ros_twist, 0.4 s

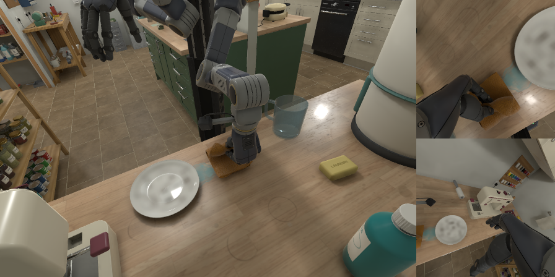R 518 62 366, 0 0 -100, 100 0 0, 96, tips 15 -12 123, 21 106 124, 4 106 125, -13 107 122, -28 104 102. L 493 299 50, -52 -47 -71, -52 -48 71, 4, tips 14 -28 126, 23 -46 124, 6 -47 124, -10 -42 56, -22 -42 51. Camera 917 421 487, -70 -31 -65, -33 94 -10

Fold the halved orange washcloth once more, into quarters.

right_twist: {linear: {x: 0.000, y: 0.000, z: 0.000}, angular: {x: 0.00, y: 0.00, z: 0.00}}
right_gripper: {position: 0.096}
right_thumb: {thumb_x: 0.000, thumb_y: 0.000, thumb_z: 0.000}
right_index: {index_x: 0.000, index_y: 0.000, index_z: 0.000}
right_middle: {middle_x: 0.000, middle_y: 0.000, middle_z: 0.000}
right_ring: {ring_x: 0.000, ring_y: 0.000, ring_z: 0.000}
right_little: {little_x: 0.000, little_y: 0.000, little_z: 0.000}
left_twist: {linear: {x: 0.008, y: 0.011, z: -0.037}, angular: {x: 0.00, y: 0.00, z: 0.17}}
left_gripper: {position: 0.000}
left_thumb: {thumb_x: 0.000, thumb_y: 0.000, thumb_z: 0.000}
left_index: {index_x: 0.000, index_y: 0.000, index_z: 0.000}
left_middle: {middle_x: 0.000, middle_y: 0.000, middle_z: 0.000}
left_ring: {ring_x: 0.000, ring_y: 0.000, ring_z: 0.000}
left_little: {little_x: 0.000, little_y: 0.000, little_z: 0.000}
